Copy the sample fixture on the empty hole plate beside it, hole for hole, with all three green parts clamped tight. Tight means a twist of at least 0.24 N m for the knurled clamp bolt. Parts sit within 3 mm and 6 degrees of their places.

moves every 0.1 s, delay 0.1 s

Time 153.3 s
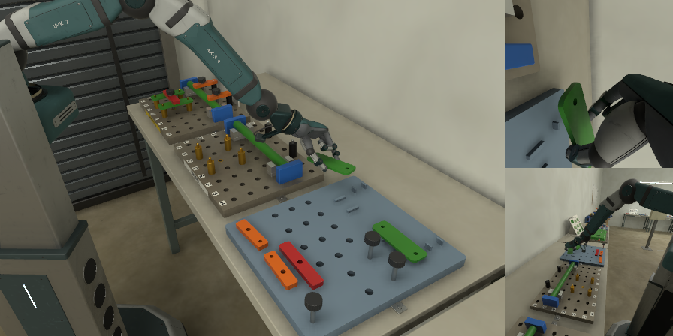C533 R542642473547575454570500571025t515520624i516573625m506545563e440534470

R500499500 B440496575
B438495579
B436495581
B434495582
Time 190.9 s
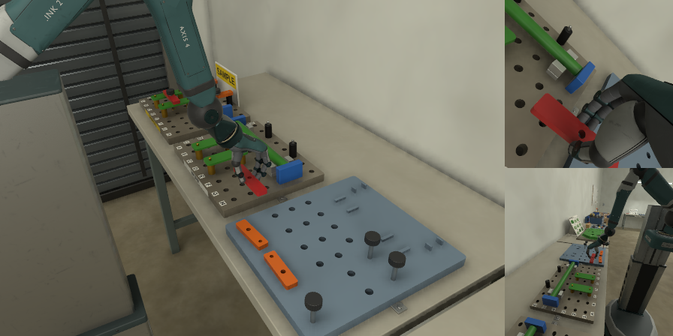C533 R489643464495600497588506546023t515525624i524563625m507563625e448504434

B570500500
B566500500
B561500501
B556500501
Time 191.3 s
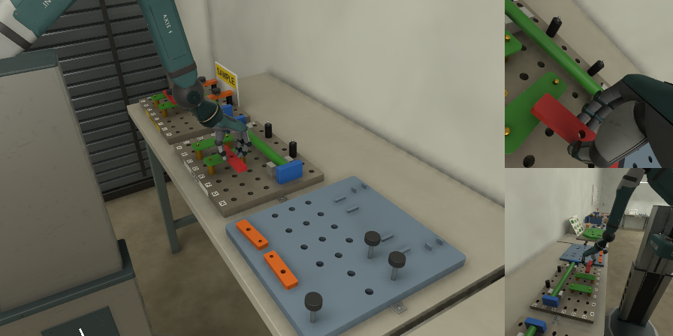C533 R477643491495600497588506546023t515525624i524563625m507563625e435504461

B550500500
B543500500
B535500500
B527500500
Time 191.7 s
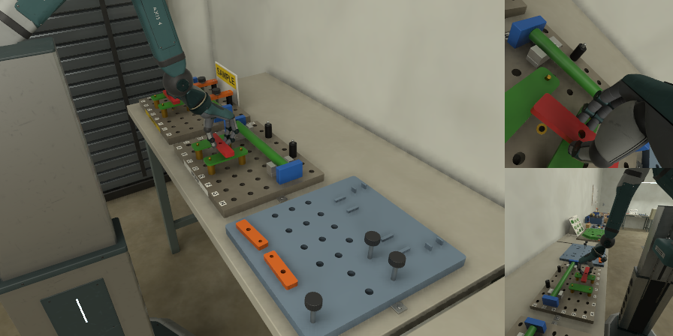C533 R469643509495600497588506546023t515525624i524563625m507563625e426504480

B518500500
B509500500
hold
hold
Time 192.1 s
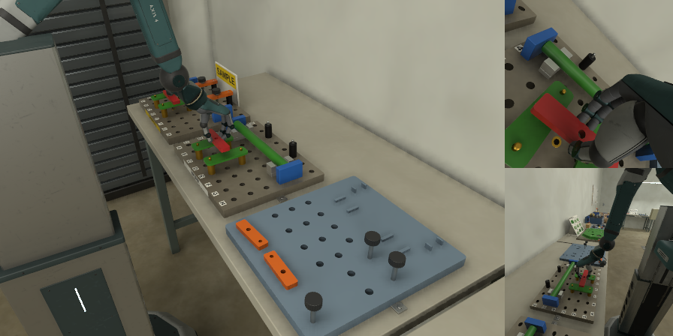C533 R466643515495600497588506546023t515525624i524563625m507563625e423504488

hold
hold
hold
hold
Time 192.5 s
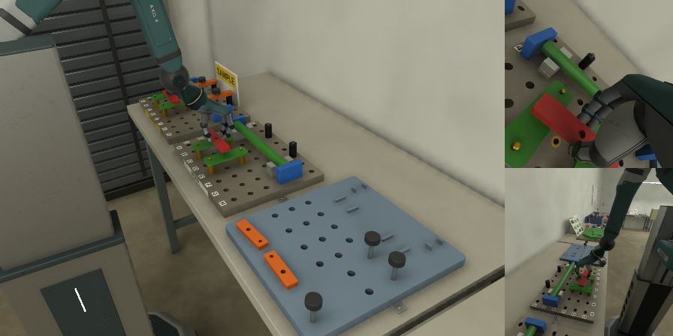C533 R466643515495600497588506546023t515525624i524563625m507563625e423504488

R502505501501500499500
R503510503
R502508503
R501502501500500499500
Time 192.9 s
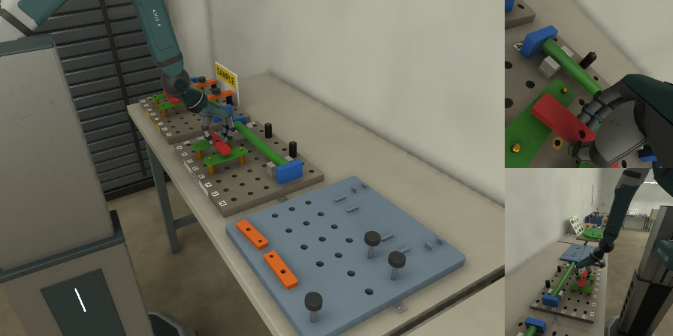C533 R467646516496600498589504546023t515525624i524563625m507563625e425507489

hold
hold
R500499500500500500500
R500501501
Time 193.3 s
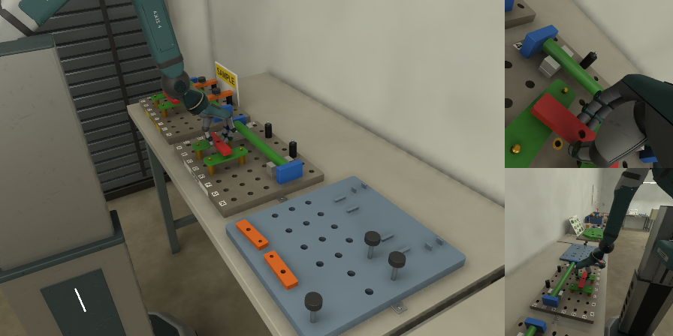C533 R467646516497600498588504546023t515525624i524563625m507563625e425507489

R500504500
R499507500
hold
R500501500
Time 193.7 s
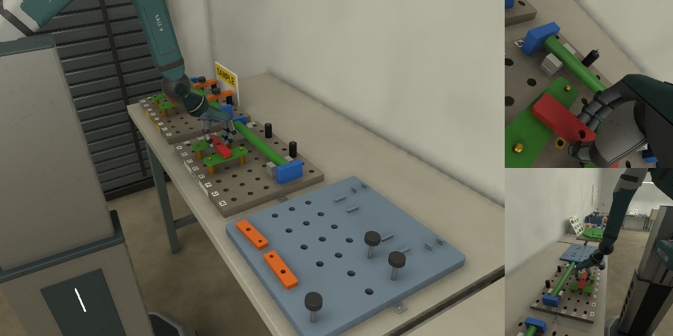C533 R467648516497600498588504546023t515525624i524563625m507563625e426509490

hold
hold
R500500500t501513497i499494498m500493497
Rt500504499i500498499m500498499
R500499500t500499500i500501500m500501500
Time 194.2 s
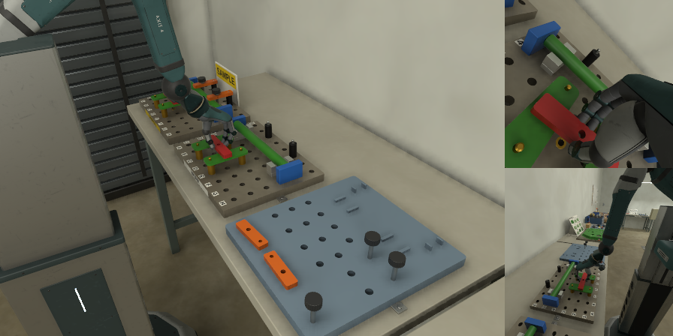C533 R467648516497600498588504546024t515524624i524563625m507564626e426509490

Rt500497500i500503500m500503500
Rt500495500i500505500m500505500
Rt500493500i500510500m500510500
Rt500496500
Rt500501500m500505500
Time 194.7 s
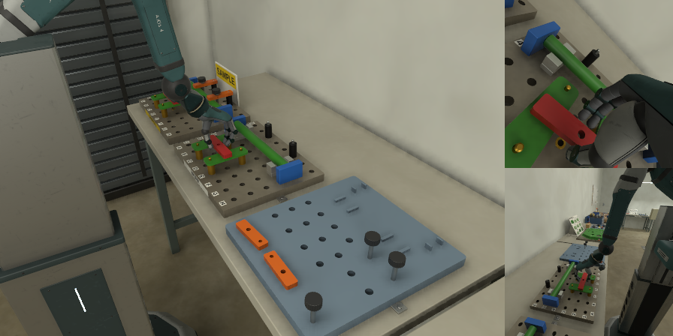C533 R467648516497600498588504546039t515518624i524571625m507571626e426509490

R500498500i499501500
R500488500500499499500
R500480499499498499500
R500483498498496498500
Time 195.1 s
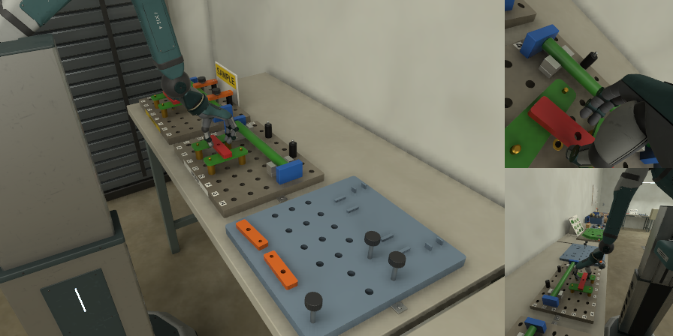C533 R467645516498600498588503547039t515520624i523574625m507574626e425508489

R500491497497494497500
R501497496495491495500
R502499495493488493500
R502500494492486492500
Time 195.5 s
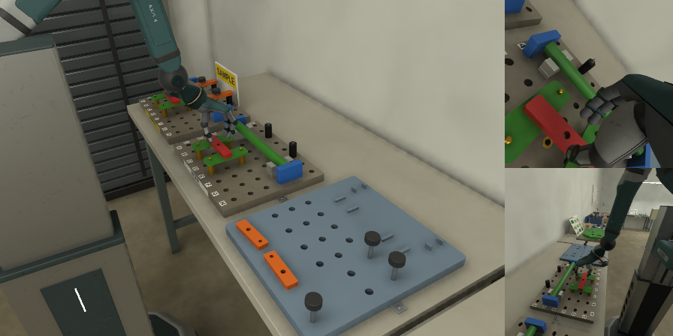C533 R468641514506599491581501558039t515520624i523574625m507574626e423504488

R501500494491486492500
R501500494491486491500
R502501494491486491500
R501501493491486491500
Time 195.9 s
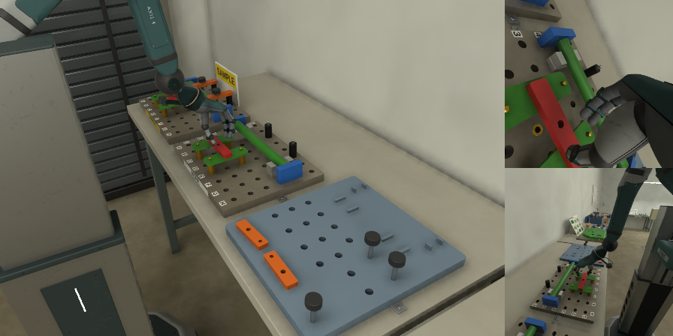C533 R469641511519597482569499572039t515520624i523574625m507574626e423504488

R501501493490486491500
R502501493490486491500
R502501493491487491500
R501500494492489492500
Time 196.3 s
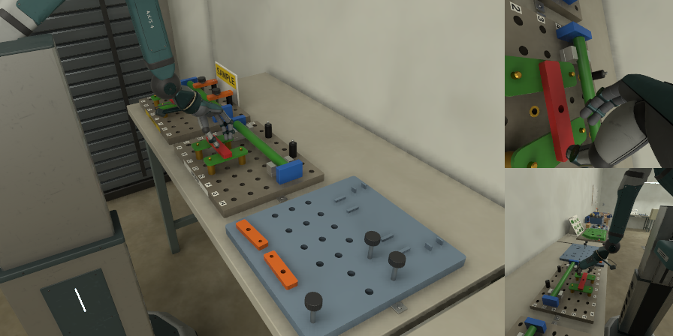C533 R470642508536590475553502585039t515520624i523574625m507574626e424505488

R501500495493491493500
R501500497496495496500
hold
hold
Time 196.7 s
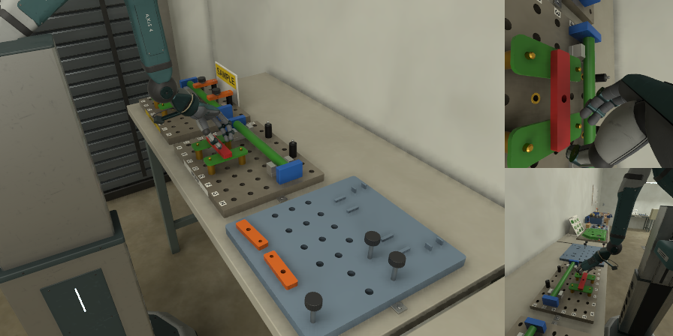C533 R471641506546584472545505589039t515520624i523574625m507574626e425506488

hold
Rt500499500i500502500m499499499
Rt500492502i499509502m499490495
Rt500481501i496520501m498478480
Rt500474499i494525499m499472461
Rt500477497i494521496m501482457
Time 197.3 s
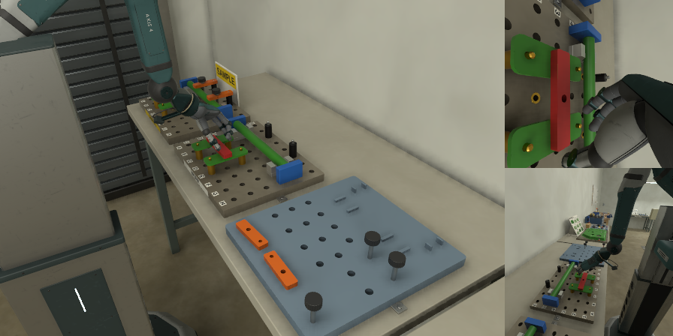C533 R471641506546585472545505589055t515502625i520594627m505550603e425506488

Rm501494473
Rt500493499m501499489
Ri499504499m500500497
hold
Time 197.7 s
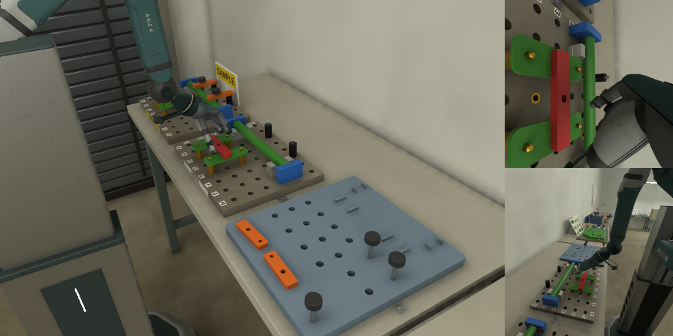C533 R471641506546585472545505589070t515488623i516602625m506544576e425506488

Rm500500499
B500500495
B500500482
B500500463
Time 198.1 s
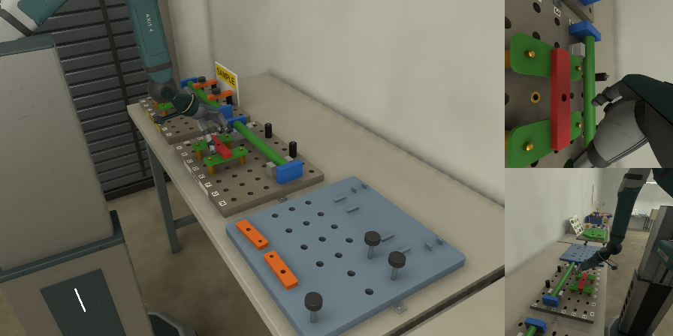C533 R472641505545585472546505589072t515487623i516606624m506544574e425506487

R500500499 B500500447
B500500439
B500500439
R500500500 B500500448
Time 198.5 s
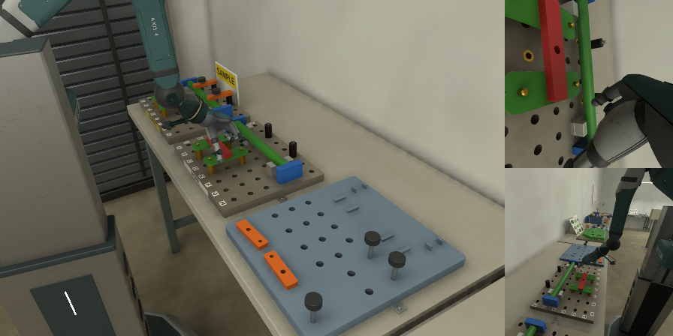C533 R481641487540584464560505580072t515487623i516606624m506544574e432506477

B500500463
B500500482
R500500501 B496500487
B489500477
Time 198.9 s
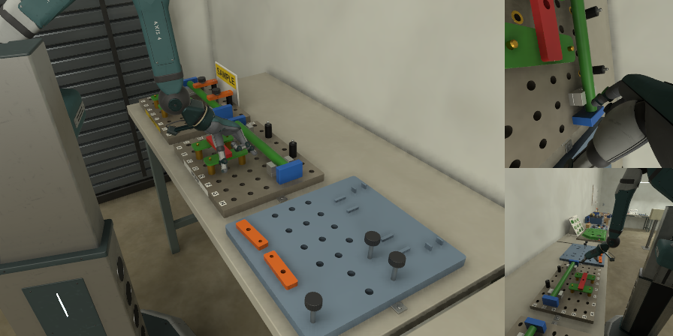C533 R484641479537585462566505575072t515487623i516606624m506544574e434506473

R500500499 B481501458
R500500497 B475501444
R500500498 B471502437
B471502438
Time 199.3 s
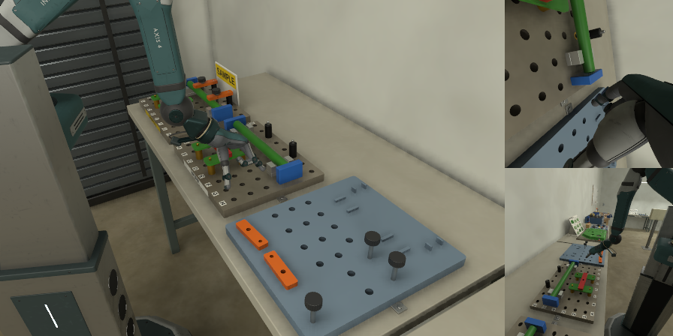C533 R488642456532584457575505566072t515487623i516606624m506544574e438506459

B475501446
B482501461
R500500502 B490500478
hold
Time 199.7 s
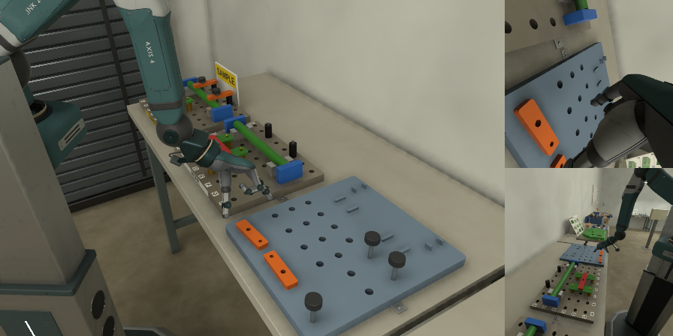C533 R490642429526585453584505555072t515487623i516606624m506544574e440506438

R500500502
hold
hold
hold
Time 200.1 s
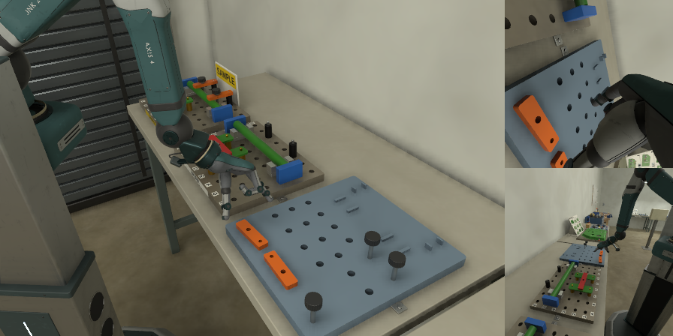C533 R490642429526585453584505555072t515487623i516606624m506544574e441506436

hold
hold
hold
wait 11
R500504500t500509502i499488502
